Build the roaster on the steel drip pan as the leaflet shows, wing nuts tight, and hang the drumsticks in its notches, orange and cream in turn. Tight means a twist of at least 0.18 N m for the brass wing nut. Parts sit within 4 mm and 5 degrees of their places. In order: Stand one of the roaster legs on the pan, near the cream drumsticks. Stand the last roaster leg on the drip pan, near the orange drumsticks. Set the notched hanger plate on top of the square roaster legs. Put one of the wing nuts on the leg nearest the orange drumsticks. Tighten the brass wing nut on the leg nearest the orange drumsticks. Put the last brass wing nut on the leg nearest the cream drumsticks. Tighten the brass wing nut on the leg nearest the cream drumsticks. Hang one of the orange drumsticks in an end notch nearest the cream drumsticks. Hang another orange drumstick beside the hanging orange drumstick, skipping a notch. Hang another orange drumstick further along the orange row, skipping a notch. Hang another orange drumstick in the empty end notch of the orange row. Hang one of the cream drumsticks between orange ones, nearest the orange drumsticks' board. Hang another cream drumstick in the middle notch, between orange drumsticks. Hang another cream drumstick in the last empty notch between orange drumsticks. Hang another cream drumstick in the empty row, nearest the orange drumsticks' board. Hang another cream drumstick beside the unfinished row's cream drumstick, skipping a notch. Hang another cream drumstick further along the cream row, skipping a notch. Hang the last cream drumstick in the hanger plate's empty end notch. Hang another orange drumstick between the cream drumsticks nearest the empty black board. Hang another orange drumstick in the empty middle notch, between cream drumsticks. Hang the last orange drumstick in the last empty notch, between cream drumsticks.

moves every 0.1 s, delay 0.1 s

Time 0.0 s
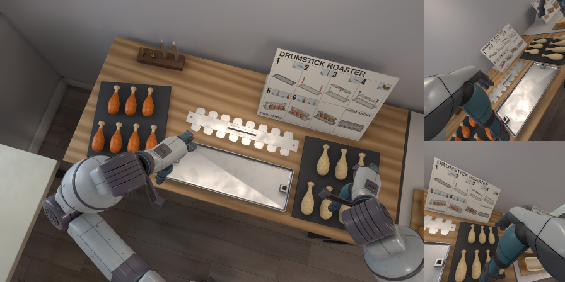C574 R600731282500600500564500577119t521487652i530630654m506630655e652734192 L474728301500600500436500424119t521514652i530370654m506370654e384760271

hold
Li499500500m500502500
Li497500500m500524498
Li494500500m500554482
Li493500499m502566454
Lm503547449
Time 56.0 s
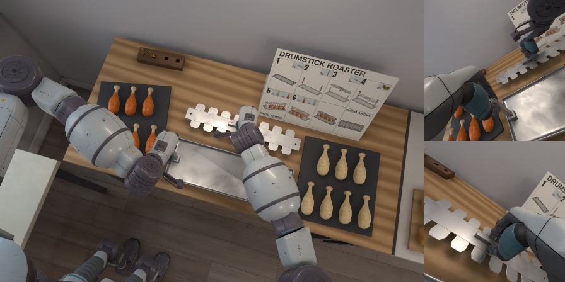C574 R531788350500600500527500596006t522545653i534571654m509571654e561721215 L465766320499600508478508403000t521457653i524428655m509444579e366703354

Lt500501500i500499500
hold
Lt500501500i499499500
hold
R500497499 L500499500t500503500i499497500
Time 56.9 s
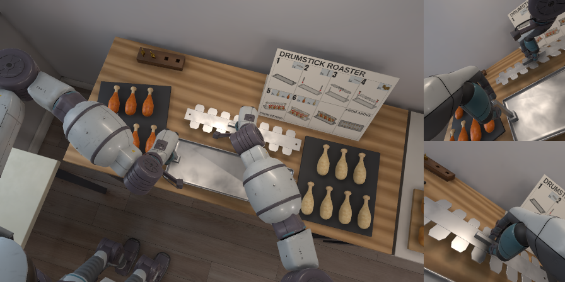C574 R530784347500600500527500596006t521545653i534571654m509571655e561719213 L466762320499600508477508403014t521466653i523418655m509445582e367695354

R490451472 L479469498e484449499
R489450472 L465489506m499500503e465474502
R487453473499499500500 L464500527499500500500e450493503
R485453474 L472499547e444496501
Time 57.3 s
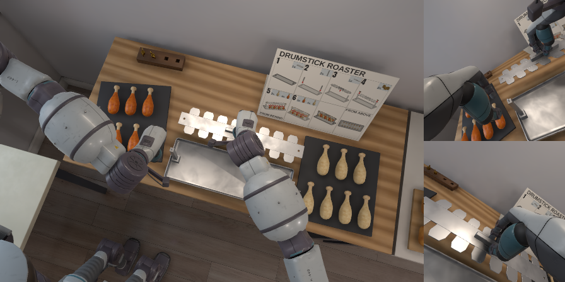C574 R526763335500600501527499596006t521545653i534571654m509571655e564711204 L456752321500600508477508403016t521467653i523416655m509445588e360675354

R480465470 L479500555m500500503e446499499
R478476467 L482501554e451509498
R481489472 L483502550m500500503
R487495482 L484500546
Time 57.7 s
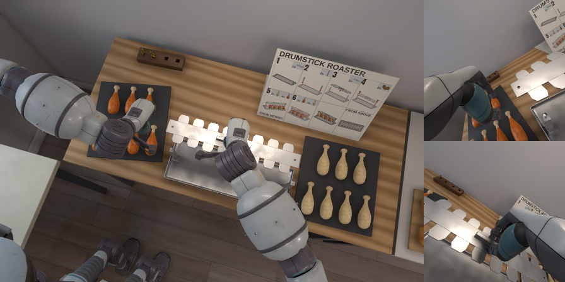C574 R518750322501600501527499596006t521545653i534571654m509571655e566705195 L446753344499600507477507403016t521467653i523416655m508446591e337676354

R493498493 L487499537
R498500499 L491500525
L496500512
L499500503
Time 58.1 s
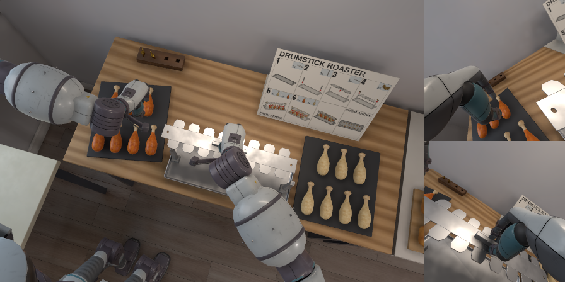C574 R515750319500600500527500596006t521545653i534571654m509571655e566704193 L441752358499600507477507403016t521467653i523416655m508446593e325678353

hold
hold
hold
hold
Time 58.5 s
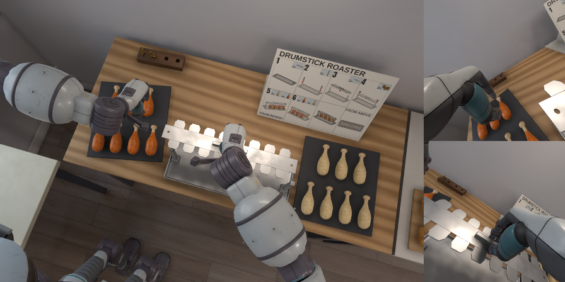C574 R516750319500600500526500596006t521545653i534571654m509571655e566704193 L441752358500600508477508403016t521467653i523416655m508446593e324678352

R500499493
R501500484500500499500
R503501474501500497500
R503503468502501497500
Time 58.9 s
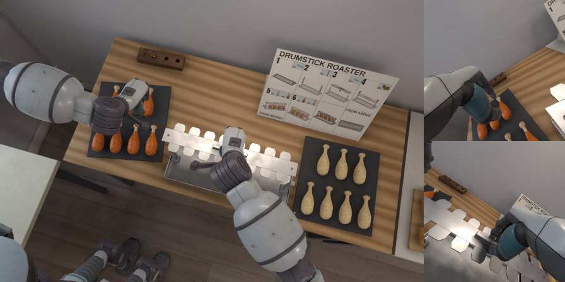C574 R516751315502600500526499596006t521545653i534571654m509571655e566704190 L441753358500600508477507403016t521467653i523416655m508446593e324678352

R502506474501501498500
R502507485
hold
hold
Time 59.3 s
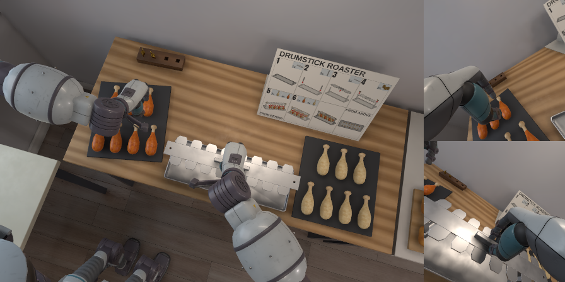C574 R517753305504600502527497596006t521545653i534571654m509571655e565701179 L441752358500600508477508403016t521467653i523416655m508446593e324678352

hold
hold
hold
hold
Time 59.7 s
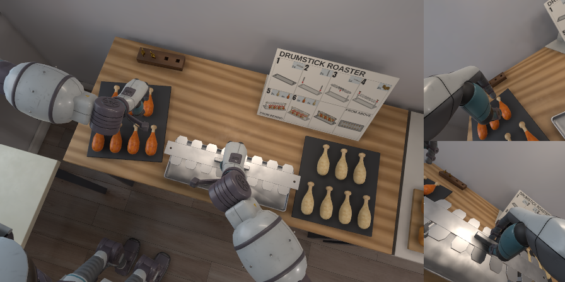C574 R517754306504600501527498596006t521545653i534571654m509571655e565701179 L441752358500600508477508403016t521467653i523416655m508446593e324678352

R500499499
hold
hold
R500498500
hold
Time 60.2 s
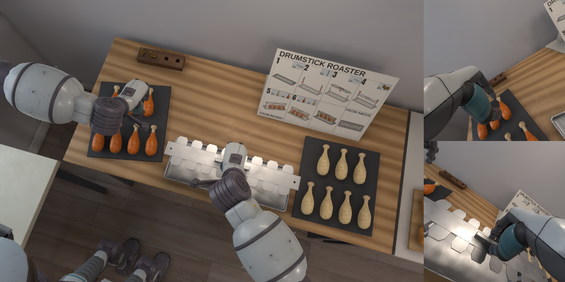C574 R517754306504600501527498596006t521545653i534571654m509571655e565701178 L441753358500600508477508403016t521467653i523416655m508446593e324678352

hold
R500499500
R500501500
R500503499
R500504499
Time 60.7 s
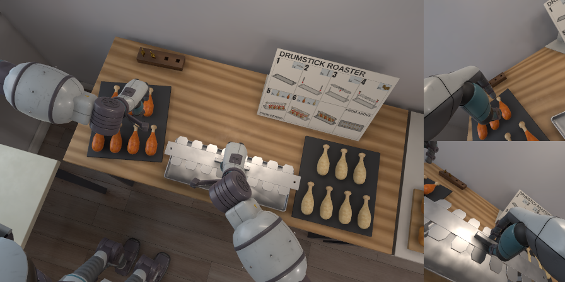C574 R517754306504600501527498596006t521545653i534571654m509571655e565701178 L441752358500600508477508403016t521467653i523416655m508446593e324678352

R500504499
R499504499
R499505500e500498501
R499505500
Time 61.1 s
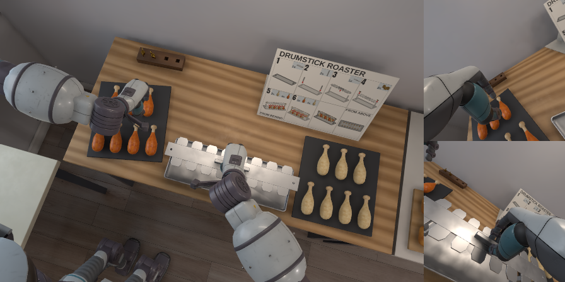C574 R517757305504600501527498596006t521545653i534571654m509571655e565702178 L441752358500600508477508403016t521467653i523416655m508446593e324678352

R500504500
R500498500 L500500500
R500498500
hold
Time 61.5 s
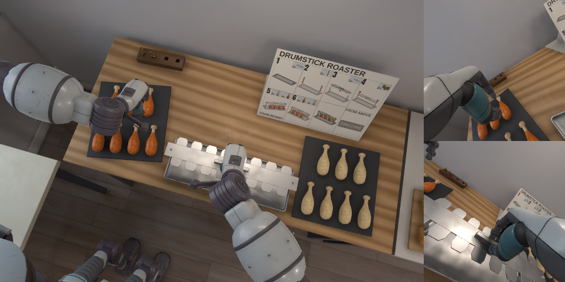C574 R517757305504600501527497596006t521545653i533571654m509571655e565701178 L441752358500600508477508403016t521467653i523416655m508446593e324678352

hold
hold
hold
Ri498490496m499487493
R500495500
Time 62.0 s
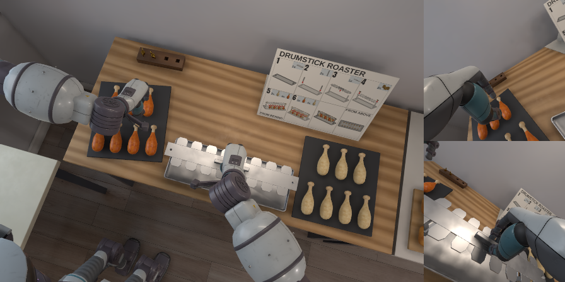C574 R517757306504600501527497596006t521545653i533571654m509571655e565701178 L441752358500600508477508403016t521467653i523416655m508446593e324678352

R500490500
R500488500500501499500
R499489500
R498495500500500498500
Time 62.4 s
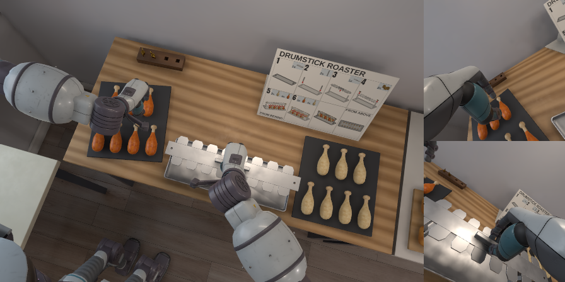C574 R518754306505600501528497596006t521545653i533571654m509571654e565701178 L441752358500600508477508403016t521467653i523416655m508446593e324678352

R499501500500500497500
hold
hold
hold
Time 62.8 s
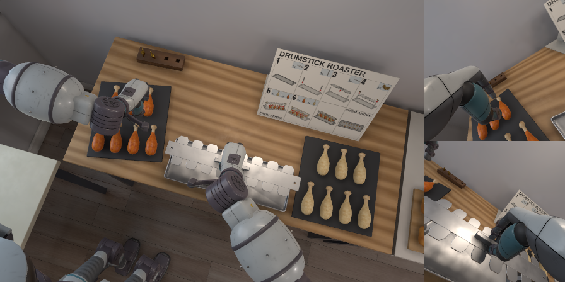C574 R517754306507600501528497596006t521545653i533571654m509571654e565701180 L441752358500600508477508403016t521467653i523416655m508446593e324678352

hold
R499499500
R500498500
R500495500500500501500
R500496500
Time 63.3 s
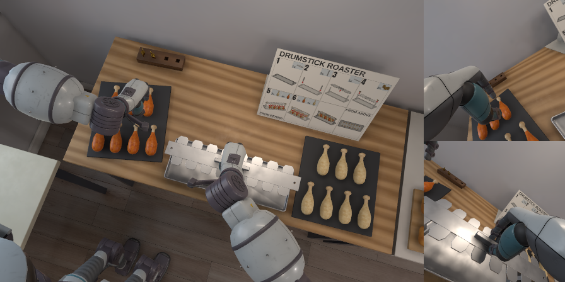C574 R517754306507600501528497596006t521545653i533571654m509571654e565701180 L441752358500600508477508403016t521467653i523416655m508446593e324678352

R500500500500500502500
R500503500500499502500
hold
hold
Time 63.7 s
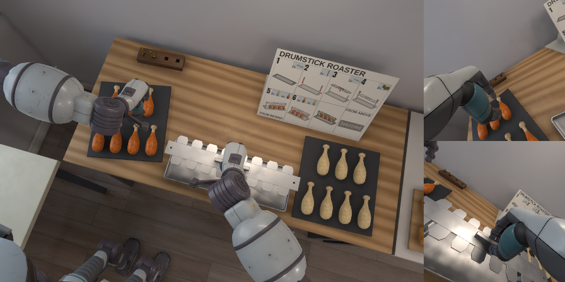C574 R517755306505600501527497596006t521545653i533571654m509571654e565701179 L441752358500600508477508403016t521467653i523416655m508446593e324678352

hold
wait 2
R499499500
hold
R499498500
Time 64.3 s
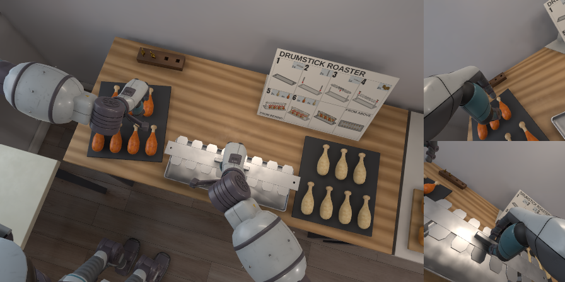C574 R517755306505600502527497596006t521545653i533571654m509571654e565701179 L441752358500600508477508403016t521467653i523416655m508446593e324678352

hold
hold
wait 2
R501499500
R501501500
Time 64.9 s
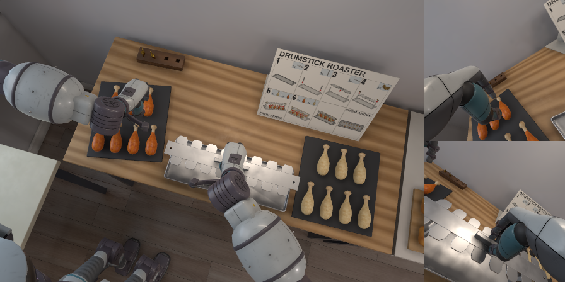C574 R517754306505600502527497596006t521545653i533571654m509571654e565701179 L441752358500600508477508403016t521467653i523416655m508446593e324678352

R501503499
R500504499
R500503499
R500504499
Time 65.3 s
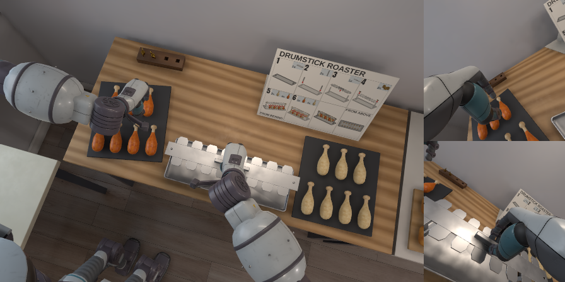C574 R517756306505600501527497596006t521545653i533571654m509571654e565701179 L441752358500600508477508403016t521467653i523416655m508446593e324678352

R500504499
R499505500
R499504500
R499502500
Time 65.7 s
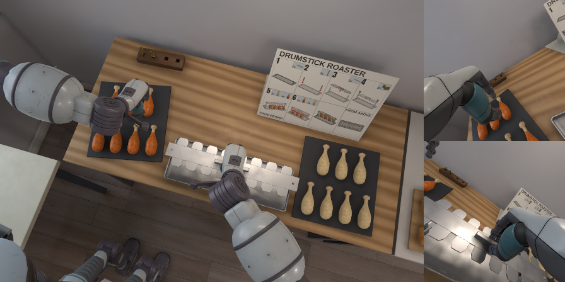C574 R517759306505600501527497596006t521545653i533571654m509571654e565702178 L441752358500600508477508403016t521467653i523416655m508446593e324678352

hold
R500498500
hold
hold
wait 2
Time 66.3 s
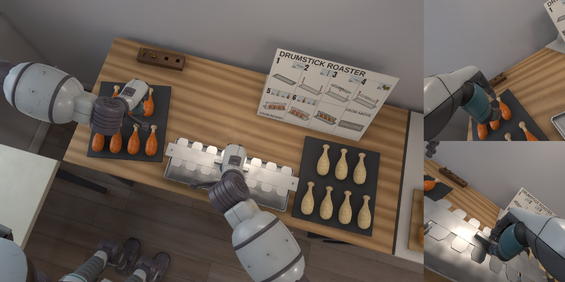C574 R517759306505600502527497596006t521545653i533571654m509571654e565702178 L441752358500600508477508403016t521467653i523416655m508446593e324678352

hold
R500503500
R500507500
R500510500
R500514500
R501514500t503523491i498489496m499488494
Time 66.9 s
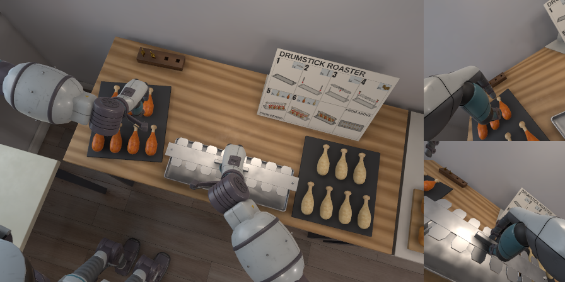C574 R517759306505600502527497596006t521545652i533571654m509571654e565703179 L441752358500600508477508403016t521467653i523416655m508446593e324678352

hold
R501514500
hold
hold
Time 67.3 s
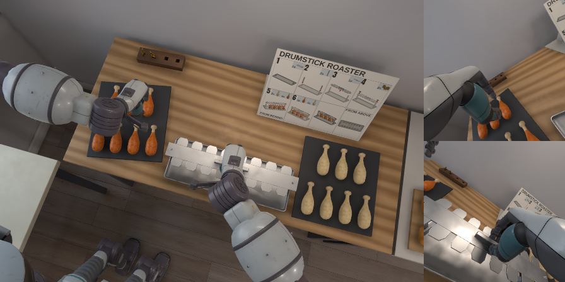C574 R517760306505600502527497596006t521545652i533571654m510571654e565703179 L441752358500600508477508403016t521467653i523416655m508446593e324678352

Lt500505501i500494501
Lt500519503i499480502
Lt500531502i499469501
Lt500539497i499463496
Lt500529496i500475495
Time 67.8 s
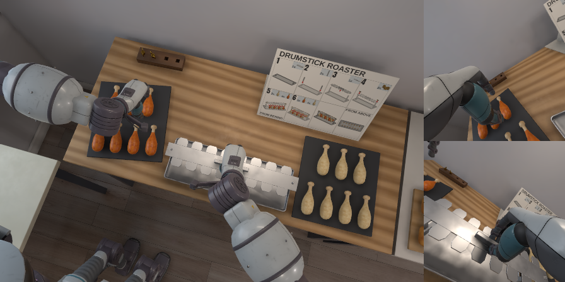C574 R517760306505600502527497596006t521545652i533571654m510571654e565703179 L441752358500600508477508403044t521485656i522396658m508446593e324678352

hold
hold
hold
hold
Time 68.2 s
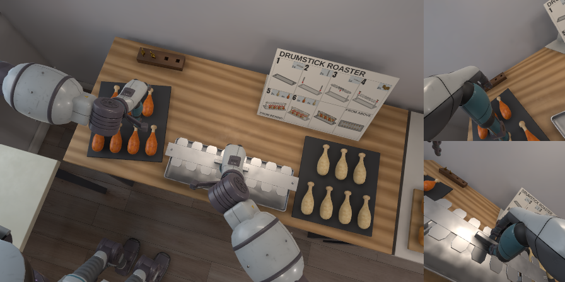C574 R517760306505600502527497596006t521545652i533571654m510571654e565703179 L441752358500600508477508403083t521514652i522374654m508446593e324678352

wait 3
L500503509500502500500t501494501i500502500
L498507519499505500500t501491501i500506500
L496512533499510501500t500489501i500508500
L495515545499514501500t500489500i500508499e474506494
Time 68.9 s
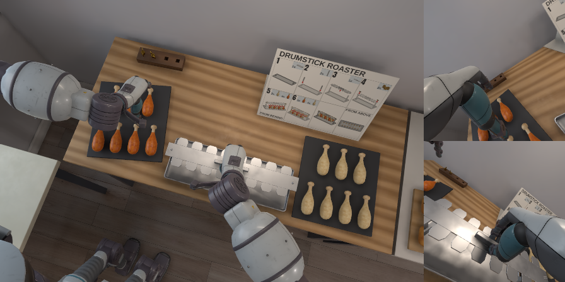C574 R517760306505600502527497596006t521545652i533571654m510571654e565703179 L440754363500600507472507404073t522506653i522381655m508446593e322679352

L493517552499515500500t499489500i499508499e474506493
L491518554499515499500t500489500i500509500e476507493
L490520554498516499500t500490499i500510497e481508494
L490521554498516499500t501490495i501511492e485509495
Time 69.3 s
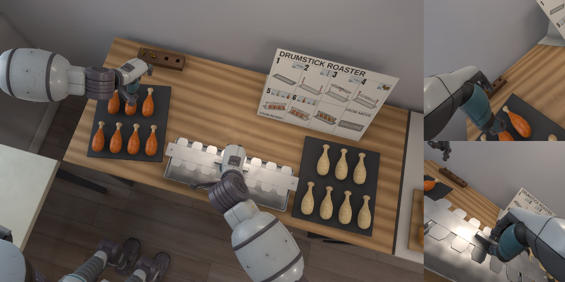C574 R517760306505600502527497596006t521545652i533571654m510571654e565703179 L437762384499600505451504413053t522493653i521392654m508446593e312682349

L489521554499516499500t502489487i502510487e491508497
L489521552499516500500t502489482i502509484e497507499
L490521553499516500500t501493486i502509489e504507502
L491520556499515499500t501493493i502509495e510508504
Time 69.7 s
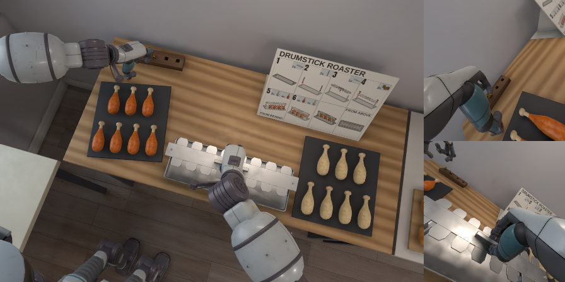C574 R517760306505600502527497596006t521545652i533571654m510571654e565703179 L432770406499600502432501427031t524478638i524407638m508446593e309685349

L491521554499515499500t500493498i501509499
L492517552499514500500t500491499i501505500
L494520548500513500500t500502501i500501500
L495524544500513500500t500500499i500504499m500500498
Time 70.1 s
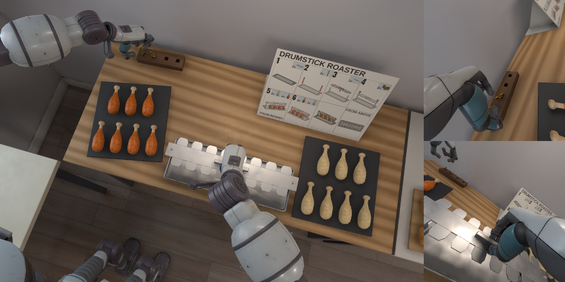C574 R517760306505600502527497596006t521545652i533571654m510571654e565703179 L428778428500600500417500444018t524469634i526416635m508446593e316691351

L496526529500509500500i500501500m500500501
L499523512t500496499i500501500m500500501
L500516502m500500501e502505500
Lt500498499i500503499m500500499
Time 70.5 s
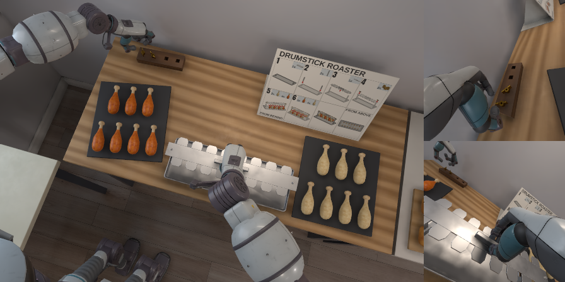C574 R517760306505600502527497596006t521545652i533571654m510571654e565703179 L426788438500600500412500453017t524469633i526417635m508446593e324703352

Lt500501500i500500501m501500500
Lt500500501i500499500m500500501
Lt500498500m500500501
Lt500498500
hold
L502503502
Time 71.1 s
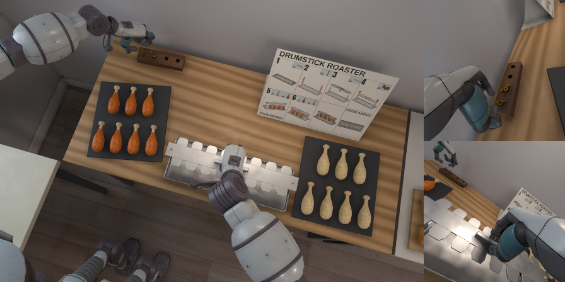C574 R517760306505600502527497596006t521545652i533571654m510571654e565703179 L426788437500600500412500452015t524467633i526417635m509446593e324702352

hold
L502503502
hold
hold
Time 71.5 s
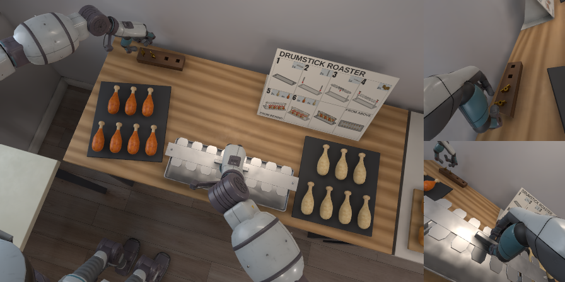C574 R517760306505600502527497596006t521545652i533571654m510571654e565703179 L426789438500600500412500452015t524467633i526417635m509446593e324703352

L503506498499499500500
L505511495
L505518496
L503521499
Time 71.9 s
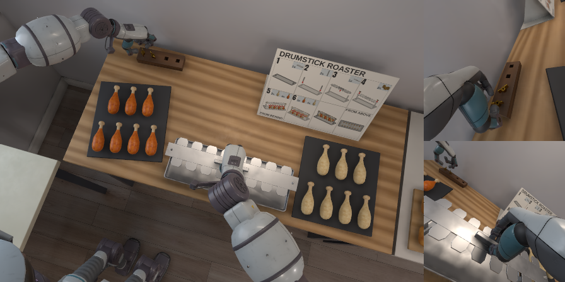C574 R517760306505600502527497596006t521545652i533571654m510571654e565703179 L427791436500600500412500452015t524467633i526417635m509446593e325704352

L501518501
L500513502
hold
L500504501500499501500i500500501
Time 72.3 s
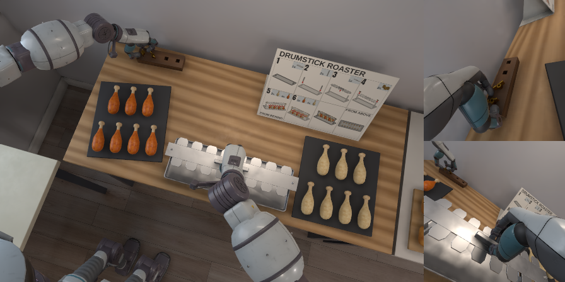C574 R517760306505600502527497596006t521545652i533571654m510571654e565703179 L428797436500600500412500452015t524467633i526418634m509446593e326708352

Lt500499500i500501501
Lt500495500i500504501
hold
Li501504501
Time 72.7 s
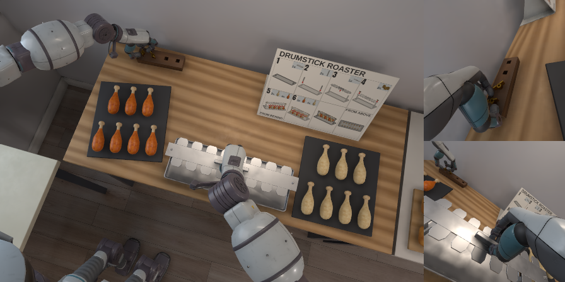C574 R517760306505600502527497596006t521545652i533571654m510571654e565703179 L428797436500600500413500451011t524464633i526420635m509446593e326707352

Li501504501
Lt500499500i501504501
R501514500 Lt500498500i500504501
Lt500497500i500504501
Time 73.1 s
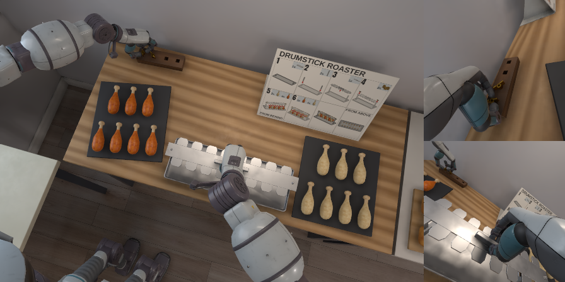C574 R517760306505600502527497596006t521545652i533571654m510571654e565703179 L428797436500600500413500451006t524461633i527425635m509446593e326707352

Lt500496500i500504501
Lt500496500i500504501
Lt500500499i500501500m500500499
Lt500498498i500502499m500500497
